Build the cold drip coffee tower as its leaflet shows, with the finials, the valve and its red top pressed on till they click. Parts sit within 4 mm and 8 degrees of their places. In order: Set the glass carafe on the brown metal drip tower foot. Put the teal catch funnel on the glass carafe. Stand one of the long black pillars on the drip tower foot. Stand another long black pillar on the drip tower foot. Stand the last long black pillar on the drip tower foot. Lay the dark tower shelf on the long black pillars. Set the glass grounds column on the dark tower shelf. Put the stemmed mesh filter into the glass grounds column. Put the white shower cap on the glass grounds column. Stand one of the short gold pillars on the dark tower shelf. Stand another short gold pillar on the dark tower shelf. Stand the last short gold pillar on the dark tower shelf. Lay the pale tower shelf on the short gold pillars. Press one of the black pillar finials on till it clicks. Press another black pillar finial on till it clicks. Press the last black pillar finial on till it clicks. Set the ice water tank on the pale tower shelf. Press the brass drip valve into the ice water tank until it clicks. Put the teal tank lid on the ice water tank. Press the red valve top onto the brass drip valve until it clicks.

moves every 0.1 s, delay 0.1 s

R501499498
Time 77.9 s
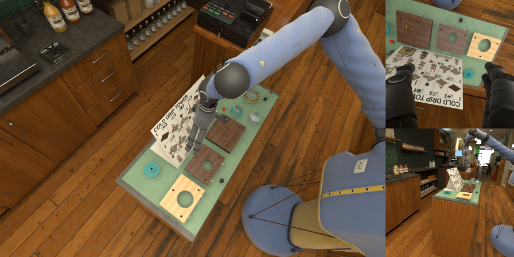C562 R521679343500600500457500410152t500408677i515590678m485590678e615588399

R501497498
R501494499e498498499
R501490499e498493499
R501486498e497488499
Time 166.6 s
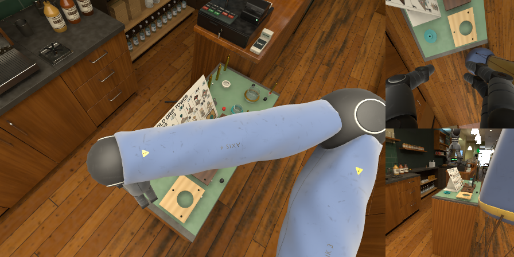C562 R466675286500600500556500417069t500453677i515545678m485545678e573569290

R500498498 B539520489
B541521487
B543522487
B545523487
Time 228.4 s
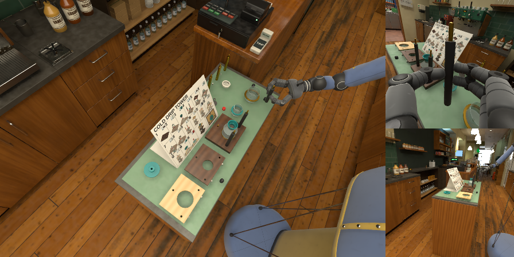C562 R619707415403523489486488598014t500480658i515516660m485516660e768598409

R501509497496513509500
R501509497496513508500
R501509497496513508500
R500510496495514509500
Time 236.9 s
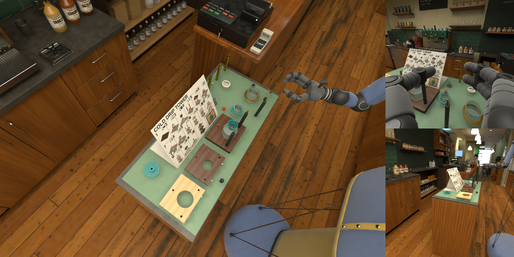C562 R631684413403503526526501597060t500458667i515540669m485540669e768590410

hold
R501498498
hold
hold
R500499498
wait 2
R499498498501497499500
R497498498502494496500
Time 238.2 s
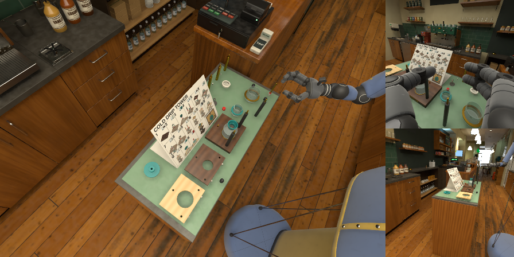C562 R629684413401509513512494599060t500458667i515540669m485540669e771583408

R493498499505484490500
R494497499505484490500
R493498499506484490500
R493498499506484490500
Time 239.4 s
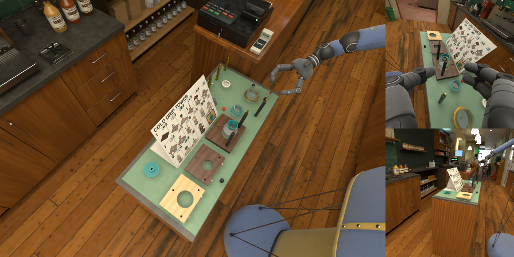C562 R620685411426552456441483579060t500458667i515540669m485540669e770578408

R491498497506484489500
R491499498506484489500
R490499497506484490500
R490499497506484490500
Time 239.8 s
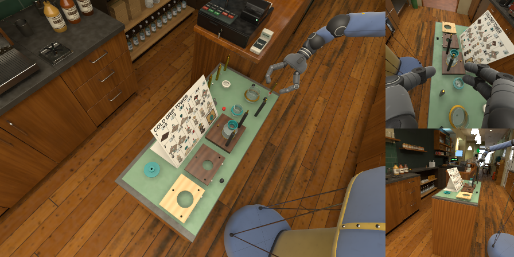C562 R617685411446565447423488563060t500458667i515540669m485541669e761591415

R491499497506484489500
R491499496506485490500
R492498496505488493500
R496499497503491495500
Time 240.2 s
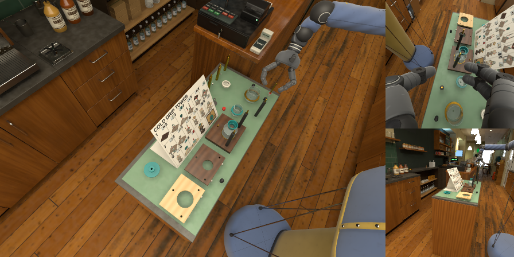C562 R613686411468575442410495543060t500458667i515540669m485541669e743608423

R498499496502493497500
R497500497503494498500e481500507
R497500497503494498500e481492508
R497498498503493498500e481488508
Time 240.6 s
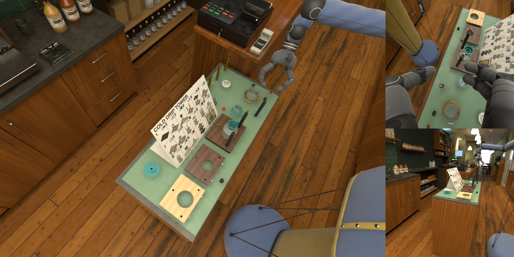C562 R612686410478579442406498533060t500458667i515540669m485541669e734612426

R498499498503491500500e484485507
R498499498504490501500e487486505
R499498498504490501500e486487505
R499498498504490501500e487486504
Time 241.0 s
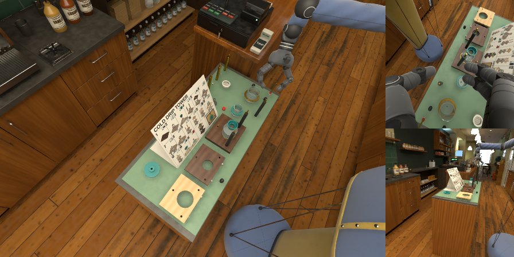C562 R611686410486581444402497520060t500458667i515540669m485541669e727606429

R499498498504489502500e486484505
R499498498505488502500e484484506
R499498498506486502500e483484505
R498499497506485502500e482482504
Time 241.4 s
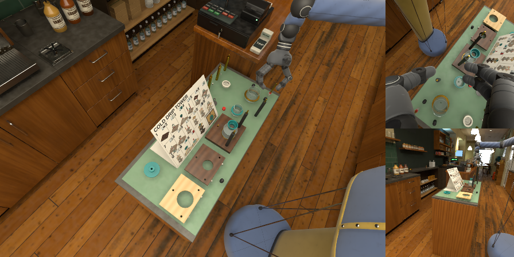C562 R611686410493584447400494503060t500458667i515540669m485541669e722599431

R498499498506484502500e480480505
R498498498506483502500e479481503
R498498497506483502500e481483504
R499499497507483502500e483484503
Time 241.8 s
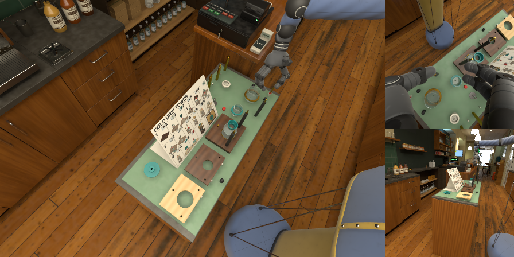C562 R610686410502589454403491478060t500458667i515540669m485541669e714590433

R499498498507483503500e484484501
R499498497507483503500e485481501
R498498497507483502500e484475501
R498498497506483502500e484473500
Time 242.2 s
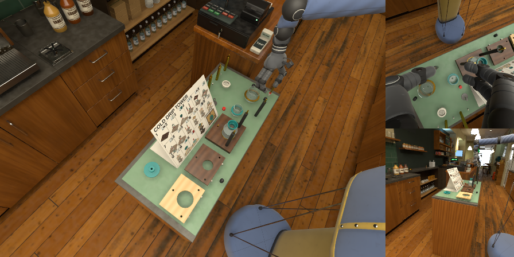C562 R610687410509593464412490453060t500458667i515540669m485541669e707582434

R499499497506483502500e486474499
R499498498507483503500e487478498
R500499497507483503500
R500499497506483503500
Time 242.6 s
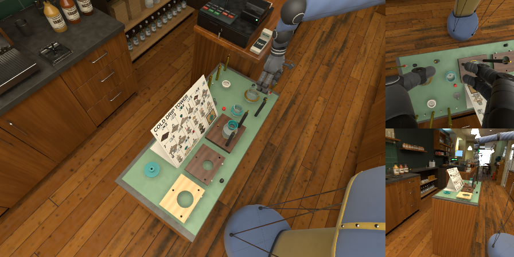C562 R609687410514596476428493431060t500458667i515540669m485541669e700570434

R500498498506483502500
R500499498506484502500e495494500
R500500497506484503500
R500499498505483503500
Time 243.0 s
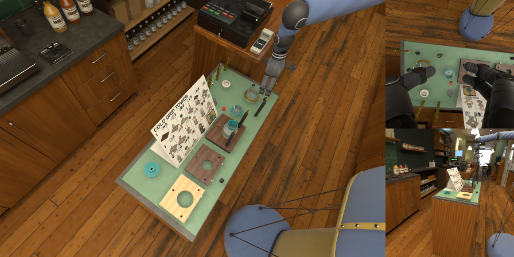C562 R609687410514598489449497414060t500458667i515540669m485541669e697568434

R502500499502482502500
R504501500500482502500
R506502501500483503500
R507501502500482503500e513502499
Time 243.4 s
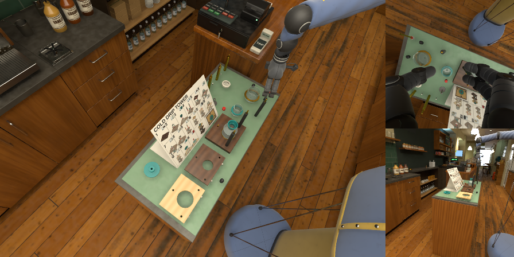C562 R610688411513599496475499403060t500458667i515540669m485541669e698568433

R506501502500482502500e510500499
R506502501500482502500
R507502501500482502500
R507501502500482502500
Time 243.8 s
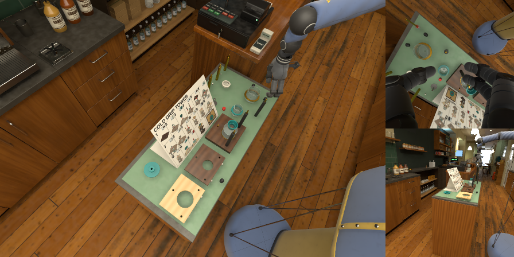C562 R612689412510600499502498400060t500458667i515540669m485541669e703568433

R507501501499483502500
R506502501499483502500
R506502502500482502500e515504499
R506502502500482502500e514502498
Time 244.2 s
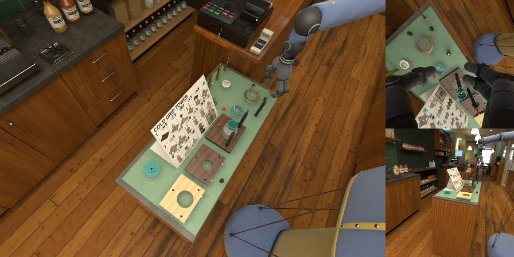C562 R615690413507600500526498404060t500458667i515540669m485541669e709571433

R507501501500482502500e516507498
R507501501500482502500e520514499
R507502502500483502500e517511498
R506502502500485502500
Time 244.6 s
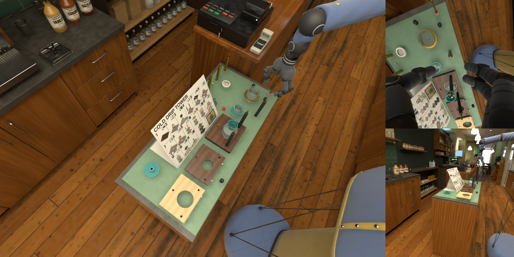C562 R618692415503600501556499417060t500458667i515540669m485541669e715573432

R504500501500488502500
R503499500500492501500
hold
R500499498
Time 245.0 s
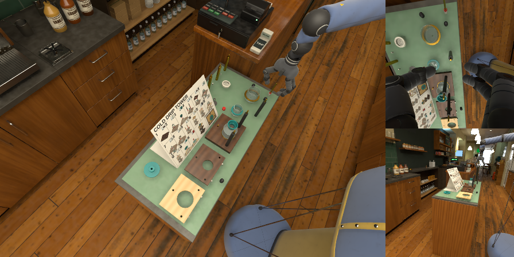C562 R620693416501600501570500429060t500458667i515540669m485541669e720575431

R500499498500500500500
hold
hold
Rt500494504i500506504m500506504
